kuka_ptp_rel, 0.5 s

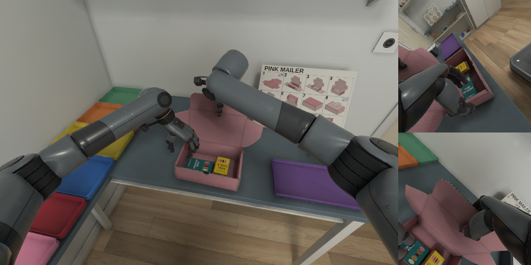R joints 76 23 -60 71 49 -78 56, 709 24 1001, -8 -1 -100, 99 6 -8, 0, tips 18 40 122, 24 54 125, 6 52 124, -13 50 119. L joints 49 47 -42 87 91 -79 -53, 599 150 887, 0 9 -100, 2 100 9, 50, tips 17 -14 123, 27 -80 125, 6 -80 125, -16 -81 121. Torso joints 639. Base. Head 9 41. Camera 133 13 1401, 74 11 -66, 15 -99 0

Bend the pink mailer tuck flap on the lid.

R: SET_thumb({thumb_x -1.3, thumb_y -0.5, thumb_z 0.5})
R: SET_index({index_x 0.0, index_y -1.0, index_z 0.0})
L: PTP_REL {A1 1.41, A2 -2.85, A3 -0.80, A4 -7.31, A5 0.98, A6 -1.51, A7 -8.45}
L: GRIP(37.3)
L: SET_thumb({thumb_x 0.6, thumb_y -6.7, thumb_z 0.5})
L: SET_index({index_x -1.2, index_y 6.3, index_z 0.0})
L: SET_middle({middle_x 0.0, middle_y 5.2, middle_z -0.1})
L: SET_ring({ring_x 1.3, ring_y 6.3, ring_z 0.0})
